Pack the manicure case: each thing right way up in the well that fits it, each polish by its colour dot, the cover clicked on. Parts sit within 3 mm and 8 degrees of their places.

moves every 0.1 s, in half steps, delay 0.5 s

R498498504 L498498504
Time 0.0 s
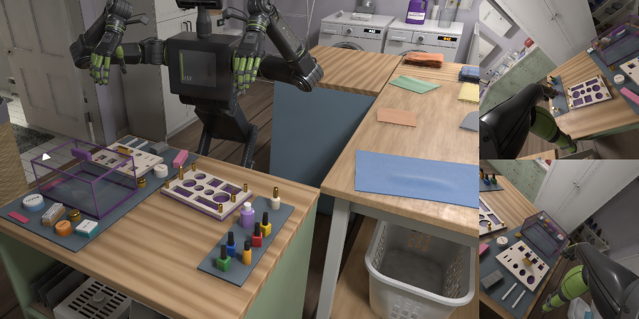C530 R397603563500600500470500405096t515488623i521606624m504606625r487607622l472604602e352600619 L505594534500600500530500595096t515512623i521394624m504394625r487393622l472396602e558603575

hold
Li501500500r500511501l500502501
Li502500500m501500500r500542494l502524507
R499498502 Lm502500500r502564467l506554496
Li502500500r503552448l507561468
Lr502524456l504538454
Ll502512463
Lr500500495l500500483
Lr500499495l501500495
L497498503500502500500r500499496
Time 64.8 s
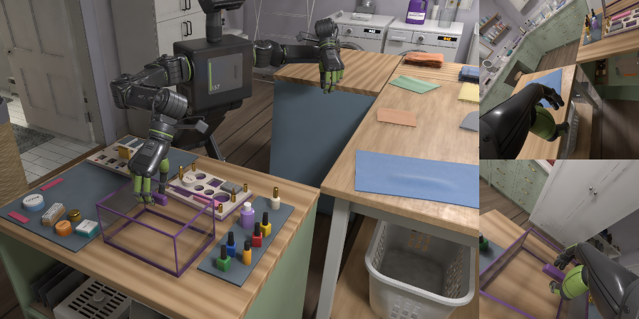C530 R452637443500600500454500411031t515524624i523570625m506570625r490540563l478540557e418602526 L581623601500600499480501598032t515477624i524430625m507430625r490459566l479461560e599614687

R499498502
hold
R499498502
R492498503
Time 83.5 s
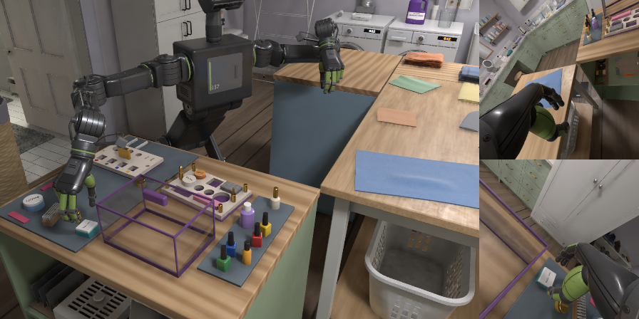C530 R403655447500600501470501405053t515513624i524581625m506581625r490540566l479539560e383609542 L581623601500600499480501598032t515477624i524430625m507430625r490459566l479461560e598614687

R501498503500502500500
hold
R501496503500500500500
R499496502
hold
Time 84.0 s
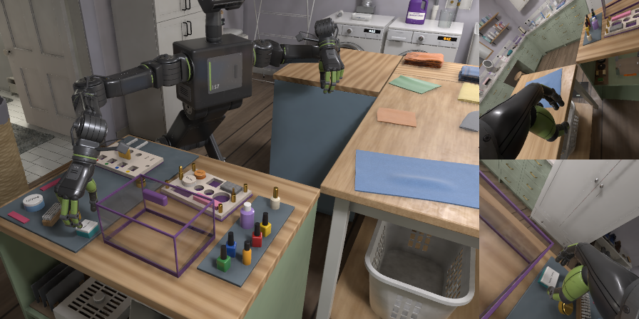C530 R404657447500600500470500404053t515513624i524581625m506581625r490540566l479539560e383610542 L581623601500600499480501598032t515477624i524430625m507430625r490459566l479461560e599614687

hold
R501502503
R498508504
R497516503
R496522505
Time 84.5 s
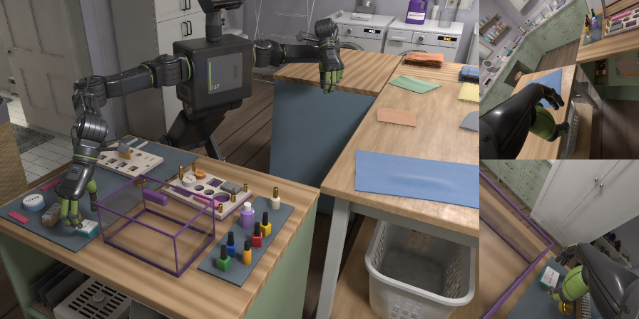C530 R404657447500600500470500405053t515513624i524581625m506581625r490540566l479539560e383610542 L581623601500600499480501598032t515477624i524430625m507430625r490459566l479461560e598614687

R498524504
R499522502
R500518500
R502512501
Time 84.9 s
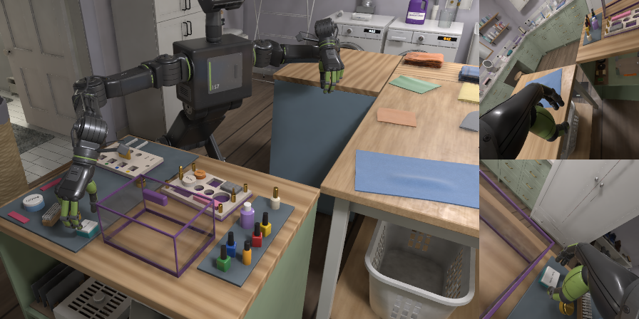C530 R404659447500600500470500405053t515513624i524581625m506581625r490540566l479539560e383610542 L581623601500600499480501598032t515477624i524430625m507430625r490459566l479461560e598614687

R501502503
hold
hold
Rt500506500i500494500m500494500
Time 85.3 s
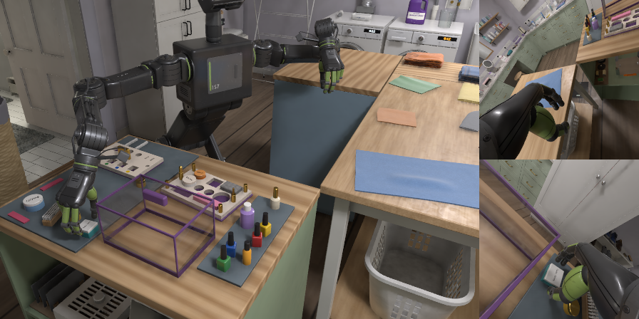C530 R403664447500600500470500405053t515513624i524581625m506581625r490540566l479539560e383611542 L581623601500600499480501598032t515477624i524430625m507430625r490459566l479461560e598614687

Rt500512500i500488500m500488500
Rt500512500i500488500m500488500
Rt500503500i499499500m500499500
Rt501509498i499498499m500498498r500500498l500500498
Rt502517496i499494498m500495497r500500497
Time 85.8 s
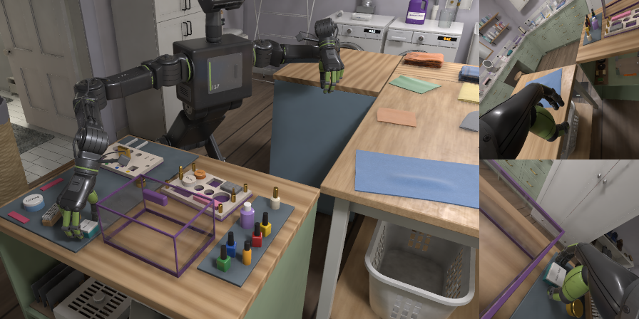C530 R403666447500600500470500405053t515513624i524581625m506581625r490540566l479539560e383612542 L581623601500600499480501598032t515477624i524430625m507430625r490459566l479461560e598614687

Rt502519495i499491498m500491497l500500497
Ri499489498m500490497r500500497
Rt501518496r500500497l501500498
Rm499490498r500500497l501501498
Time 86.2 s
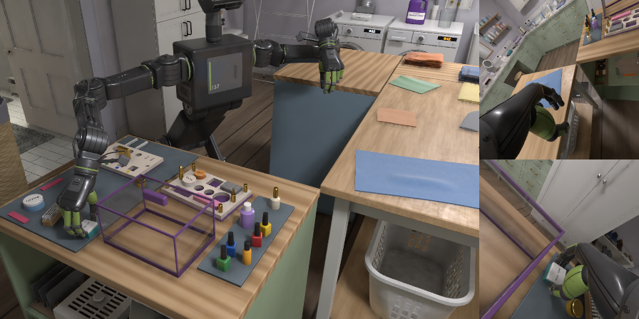C530 R403666447500600500470500405037t515520625i524572625m506572626r490540566l479539560e383612542 L581623601500600499480501598032t515477624i524430625m507430625r490459566l479461560e598614687

Rr500500497l501501498
Rl500500498
Rr500501497l500500498
hold
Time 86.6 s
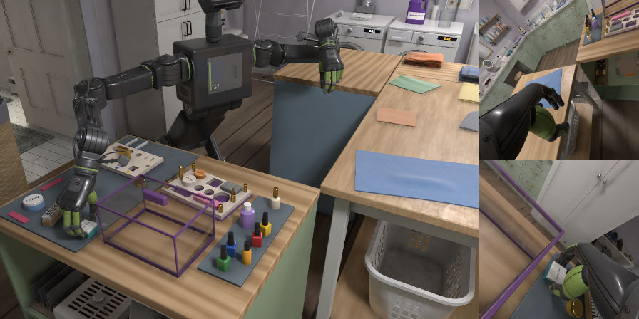C530 R403666447500600500470500405035t515523624i524573625m507573624r490540562l479540556e383612542 L581623601500600499480501598032t515477624i524430625m507430625r490459566l479461560e598614687

Rt501519495l500501498
hold
R501496503r499501499
hold
